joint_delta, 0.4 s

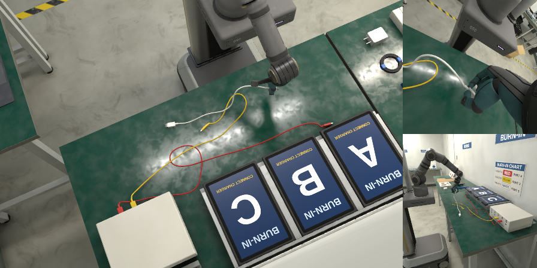R joints 33 29 33 108 -9 65 -149, 406 -32 859, 27 -17 -95, -85 42 -32, 0, tips 15 30 90, 16 44 91, 6 37 53. Torso joints 514. Base. Camera 878 -395 2081, -33 7 -94, 40 91 -7

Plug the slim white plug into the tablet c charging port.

R469476424496413394657500t501508497i502491495m500500500 B500500500
